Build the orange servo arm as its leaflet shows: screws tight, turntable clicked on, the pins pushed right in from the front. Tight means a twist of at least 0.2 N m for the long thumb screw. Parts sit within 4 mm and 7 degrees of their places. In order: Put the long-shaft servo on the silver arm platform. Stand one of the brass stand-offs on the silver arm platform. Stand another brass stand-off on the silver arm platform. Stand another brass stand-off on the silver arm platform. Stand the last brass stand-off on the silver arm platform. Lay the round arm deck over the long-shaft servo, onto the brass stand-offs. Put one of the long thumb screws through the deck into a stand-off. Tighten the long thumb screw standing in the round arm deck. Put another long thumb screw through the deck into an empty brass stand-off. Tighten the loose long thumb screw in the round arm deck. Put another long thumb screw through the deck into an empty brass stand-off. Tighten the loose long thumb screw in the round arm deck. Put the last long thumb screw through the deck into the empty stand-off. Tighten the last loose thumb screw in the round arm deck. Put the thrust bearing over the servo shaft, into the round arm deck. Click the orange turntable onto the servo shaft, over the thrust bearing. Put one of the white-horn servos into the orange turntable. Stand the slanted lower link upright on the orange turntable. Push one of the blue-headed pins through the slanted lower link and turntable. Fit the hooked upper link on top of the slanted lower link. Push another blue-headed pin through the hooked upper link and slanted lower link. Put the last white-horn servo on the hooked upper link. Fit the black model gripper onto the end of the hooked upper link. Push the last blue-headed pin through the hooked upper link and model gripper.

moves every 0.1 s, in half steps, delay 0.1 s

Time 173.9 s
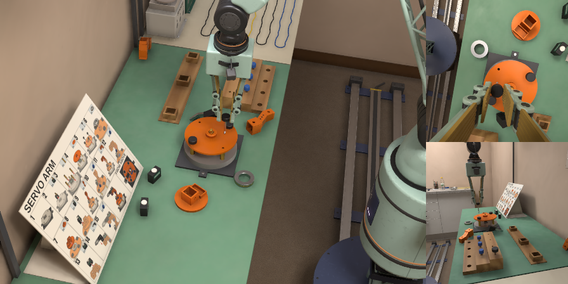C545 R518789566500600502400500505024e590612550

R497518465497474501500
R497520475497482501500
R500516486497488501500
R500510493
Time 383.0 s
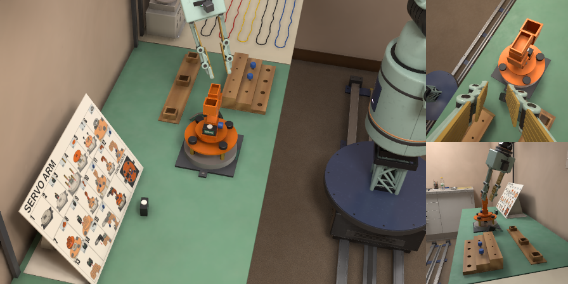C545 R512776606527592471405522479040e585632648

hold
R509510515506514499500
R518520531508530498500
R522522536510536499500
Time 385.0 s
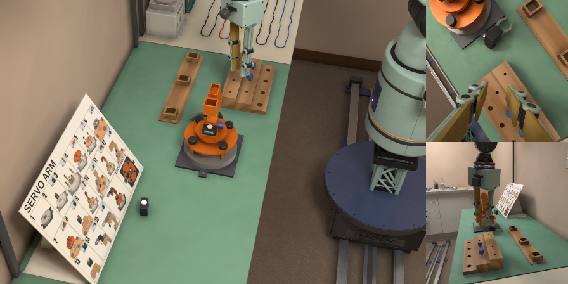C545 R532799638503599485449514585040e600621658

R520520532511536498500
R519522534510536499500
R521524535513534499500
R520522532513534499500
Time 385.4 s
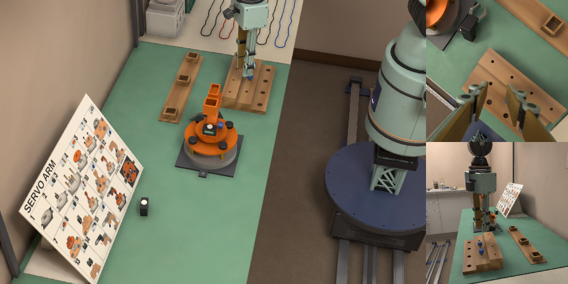C545 R536804645500600491474508596040e600621658

R521522530511534498500
R521520530510530499500
R517518525510526499500
R514512516508518498500
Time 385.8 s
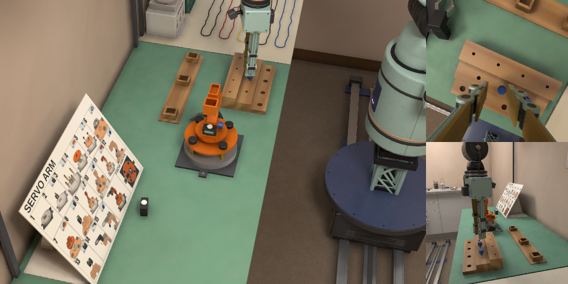C545 R541809652500600498498502600040e599622659

R506506509506512499500
R504502505
hold
hold
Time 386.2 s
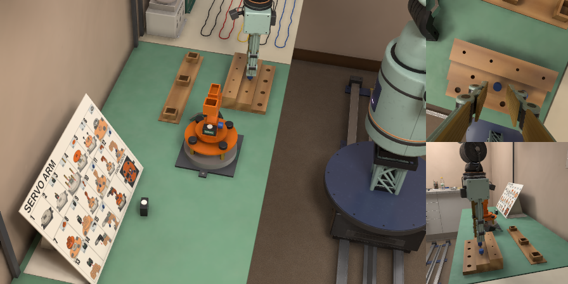C545 R542810653500600500503500600040e599622658

hold
R500506500
R499516502
R499524502
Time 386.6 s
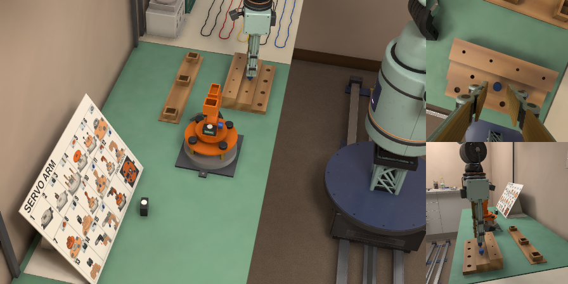C545 R541811653500600500503500600040e597623658

R500526500
R501522498
R500514500
hold
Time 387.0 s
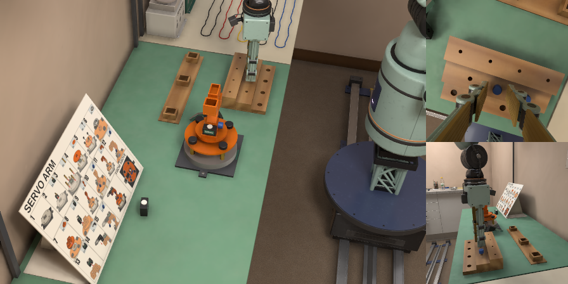C545 R542816653500600500503500600040e593625658

hold
R500500500500500500473
hold
hold
hold
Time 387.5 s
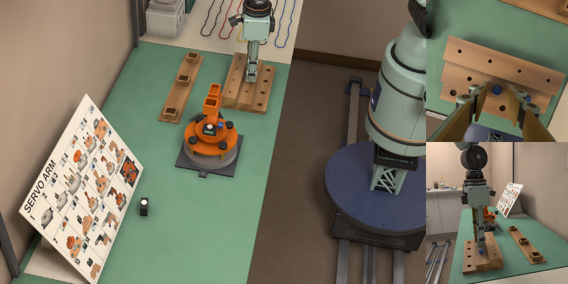C545 R542816653500600500503500600029e593625658

hold
hold
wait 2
R501492498
R501480498
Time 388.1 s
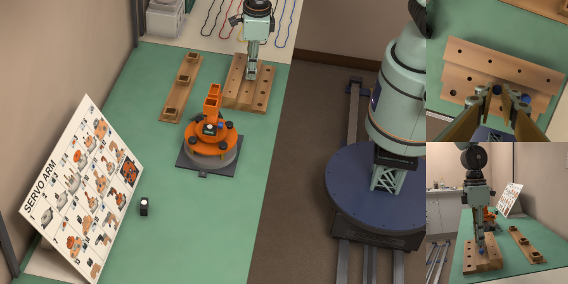C545 R542815653500600500503500600019e594625658

R499462497
R497450498
R498446496504496498500
R497448493508490498500
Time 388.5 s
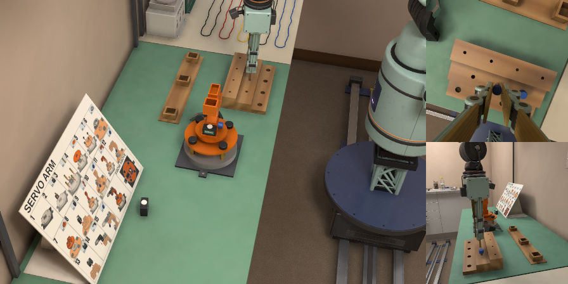C545 R541805652500600501502499600019e602620658

R498460489517482496500
R500472486523476494500
R499488483528474494500
R501494484528472494500
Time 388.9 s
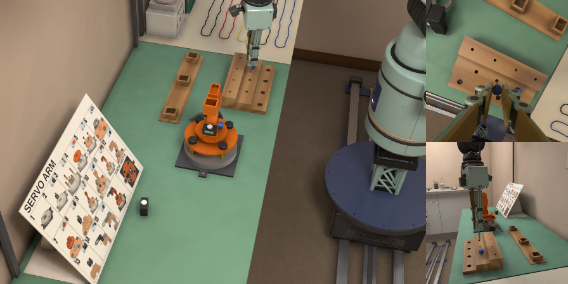C545 R541799650502599515485485598019e606618650

R503500485528472494500
R504500486528472494500
R504500486528472494500
R505500484527472496500
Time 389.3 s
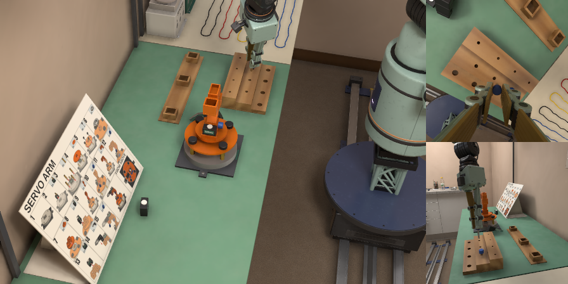C545 R542798647501594535464468588019e604621638

R505500484527472496500
R505498484527472496500
R503498485527472496500
R501498484527472496500
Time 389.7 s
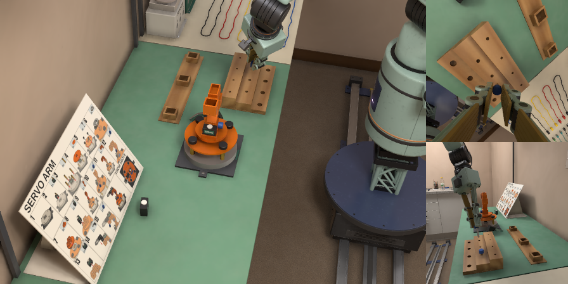C545 R543798643495586552446454570019e603625626

R499496483527472496500
R499496483527472496500
R499496480527472496500
R498496477525470497500
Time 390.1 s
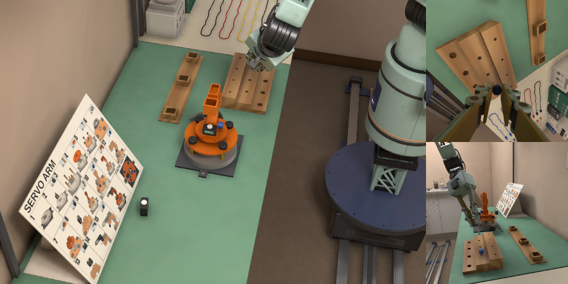C545 R543797639486575565431445547019e602630614

R498494477525470497500
R496494476525472497500
R494492472525472497500
R495492471525472497500
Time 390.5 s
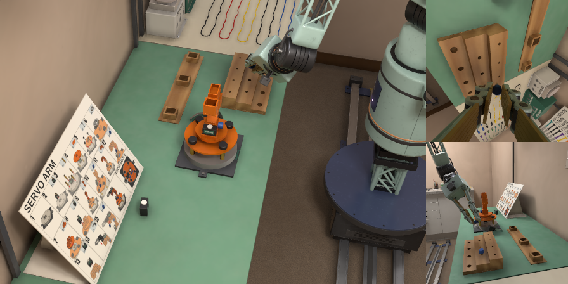C545 R542796634472563573422441521019e603635602

R495490468525470497500
R494490465525470497500
R495490463525472497500
R496490462527472498500
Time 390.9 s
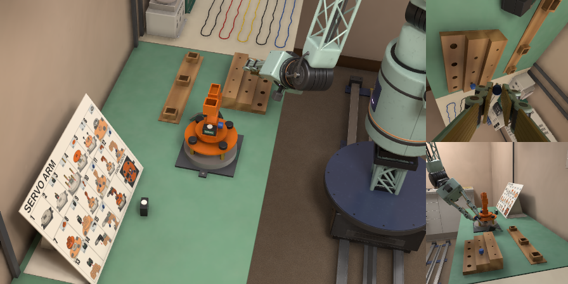C545 R541794627457550575419442492019e605640590

R497490457526470500500
R496492455526470500500
R499492454524472499500
R497492453524472499500
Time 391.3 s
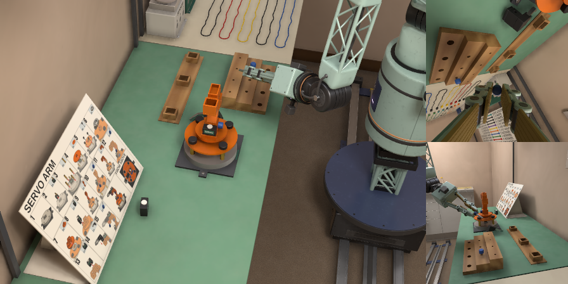C545 R540792617442536572423448464019e608646578

R500490452526472500500
R499492450526470500500
R500492448526470500500
R500494445526470500500
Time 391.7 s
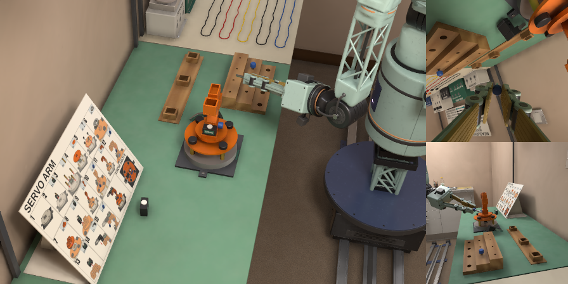C545 R540790606427524564433458439019e612652567

R500494445526470500500
R503494447525472502500
R504494446525472502500
R502494444527472503500
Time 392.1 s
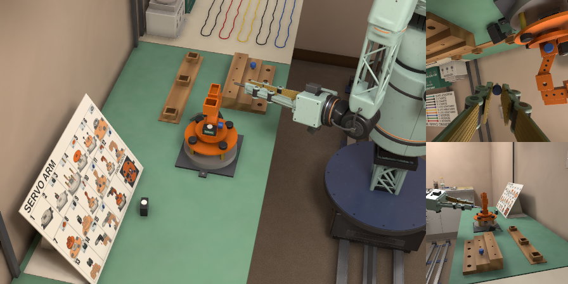C545 R540788594415514551448472420019e616659558

R500494445527470503500
R497496446524470504500
R496498447524470504500
R491500451527472503500
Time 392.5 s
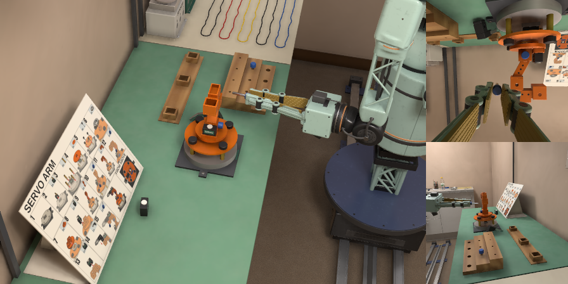C545 R540787582406505533467488407019e617665551

R472498465521476504500
R456498479515480503500
R467498493
R489498498502494501500
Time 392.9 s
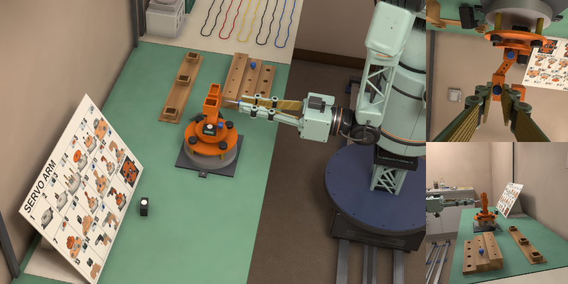C545 R533787577402500521479499402019e611669552

hold
hold
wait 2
R499500502
hold
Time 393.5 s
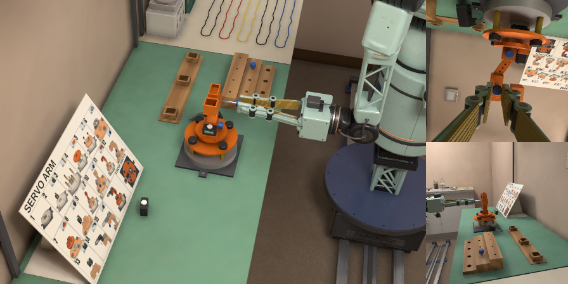C545 R533787577402500520480499402019e611669552

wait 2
R498498503501500498500
R497498505500498496500
R494498506
R491498506499498497500
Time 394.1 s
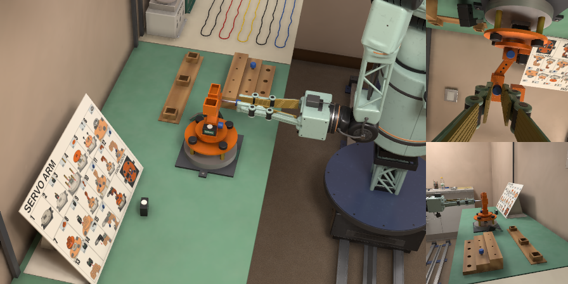C545 R532786578402501519481500402019e610667554

R488500504
R488502504
R489502502
R492500502
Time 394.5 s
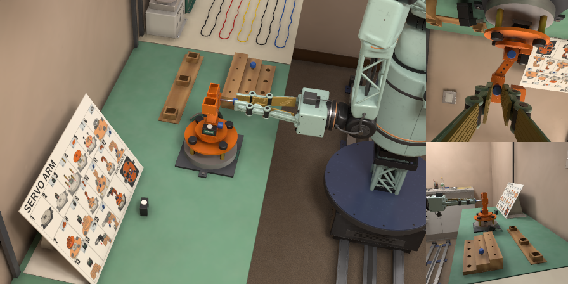C545 R530787579402502519481500402019e608667556

hold
hold
hold
R494500501
R489502502
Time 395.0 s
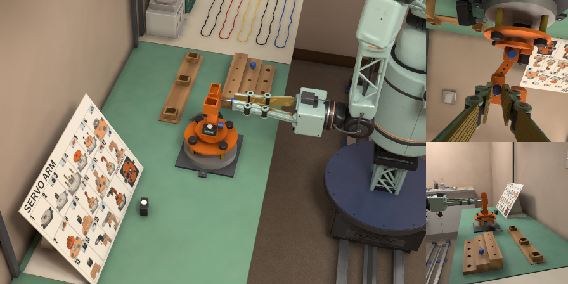C545 R529786579402502519481500402019e607667557

R481502504
R478502505
R477502506
R481500504
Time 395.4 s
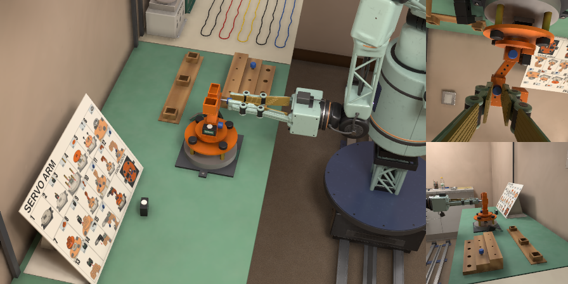C545 R525787580402502519481500402019e604667559

R483500504
R484500502
R486500503
R489500502
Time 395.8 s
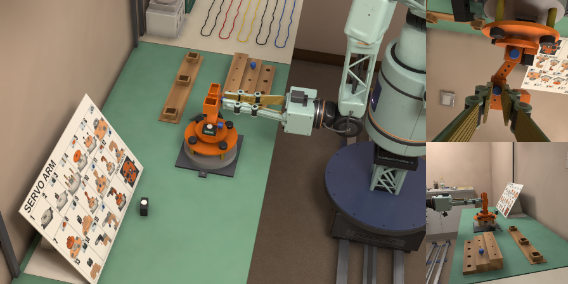C545 R521787580402502519481500402019e602667561

R496502500
R500502500
R503502499501502503500
R504502498
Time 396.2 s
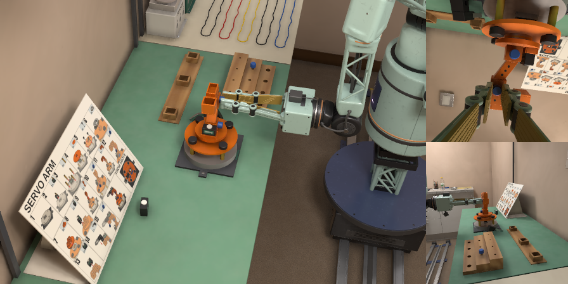C545 R521787580402502519481500402019e601667561

hold
R502500501
hold
R500500500
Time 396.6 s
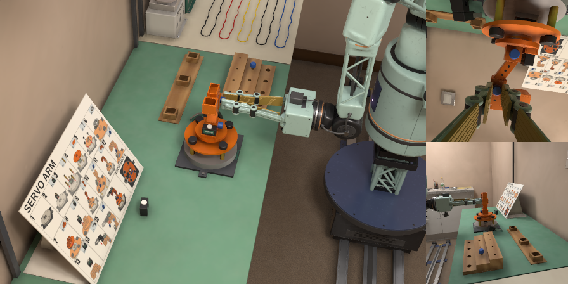C545 R522787580402501520480500402019e602668560

hold
R500500500500500500515
R500500500500500500510
hold
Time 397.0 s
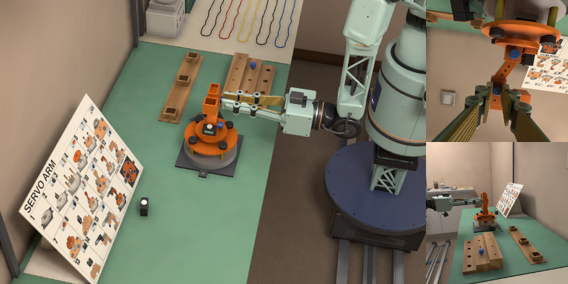C545 R522787580402501520480500402020e602668560

hold
R503500499
R511500498
R523498494
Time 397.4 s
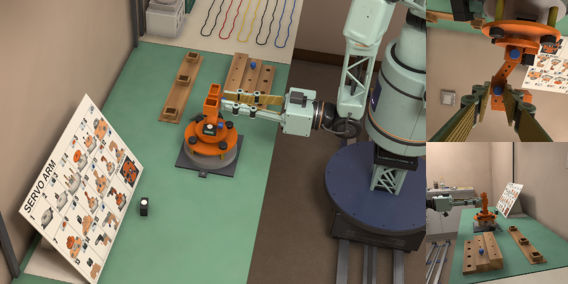C545 R522787580402501520480500402029e602668559

R540498490
R551498488
R555498488498502499500
R545500486495506497515
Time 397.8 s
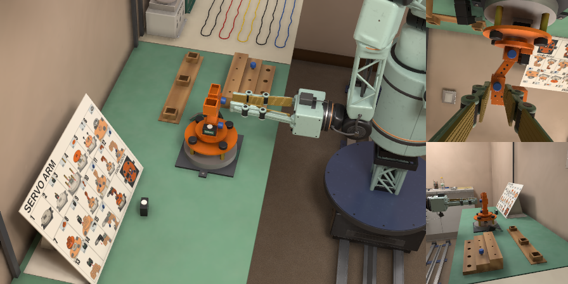C545 R531786578402501519481500402029e611667554

R523504479491512492500
R495510471486516489500
R471512464480520483500
R457512460478520479500
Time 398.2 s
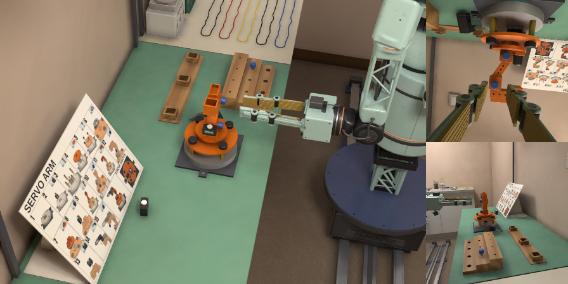C545 R534788573404508527472493404044e618661555

R452512460476518478500
R451512459474516478500
R449512460474516478500
R451512461474516478500
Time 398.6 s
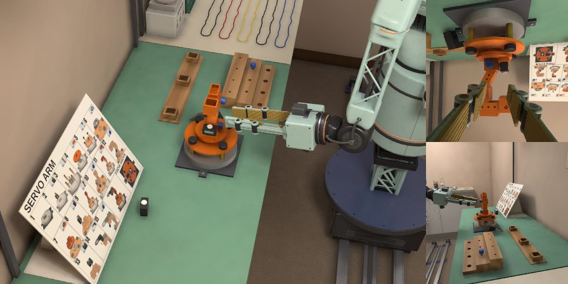C545 R523791564412527539455482412044e617655561

R452512460474516478500
R452512460474516478500
R453510462474516478500
R453508465474514478500
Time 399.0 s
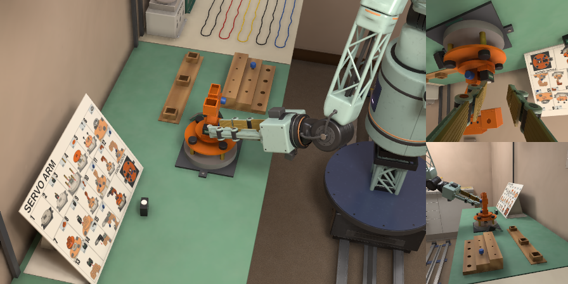C545 R513794555424547545439475425044e612653566

R451508466473514480500
R449510465473516480500
R449512465473516480500
R447512464471516482500
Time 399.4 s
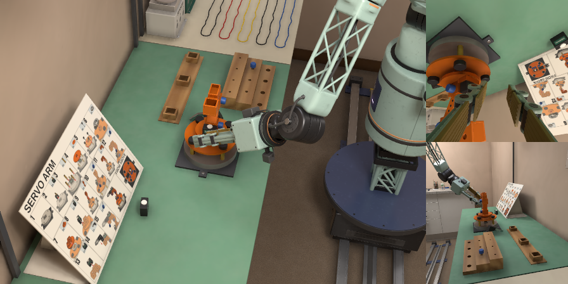C545 R503796547439565545425472440044e605654571

R451514461473516483500
R453514462474516481500
R453516462473516483500
R449516465473518483500
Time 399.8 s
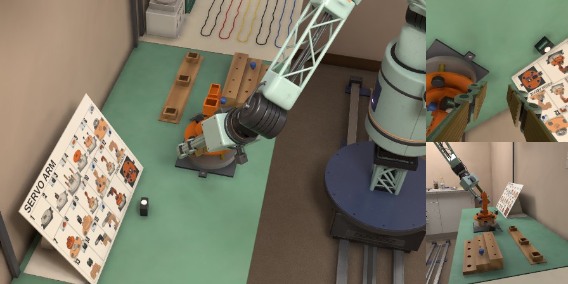C545 R493798538456581539414474456044e594661573

R448518462473518483500
R449516460471518482500
R452514460473518483500
R453514462474518481500
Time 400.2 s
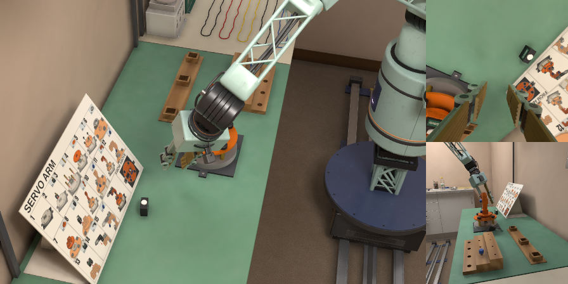C545 R482801529473592529405480475044e582672575

R451516466474518481500
R450514467471518482500
R451514466471518482500
R454520468475518484500
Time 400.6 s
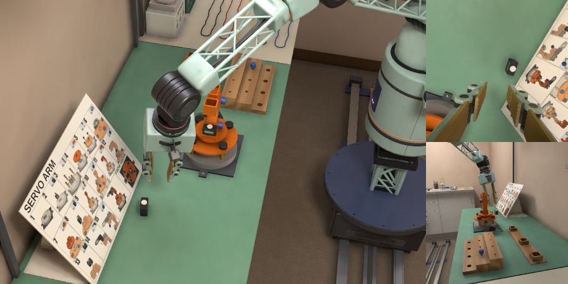C545 R471803520489598514401491491044e568689578

R460532474478514486500
R471540482483510489500
R485546490489506495500
R494546494
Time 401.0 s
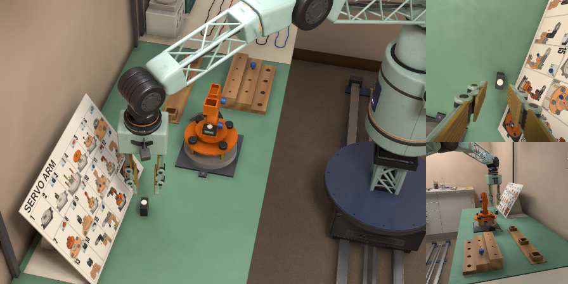C545 R464809515500600502400500502044e559704579

R499532502497502501500
R500520504
hold
hold
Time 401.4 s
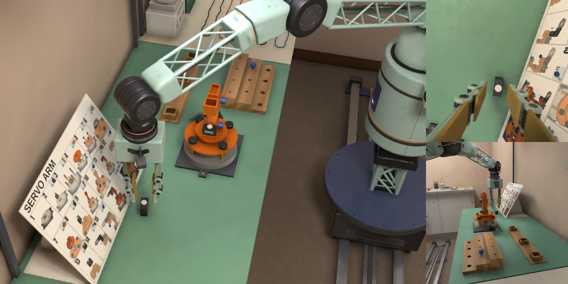C545 R464816515500600500400500503044e558705579

hold
hold
hold
R497510501
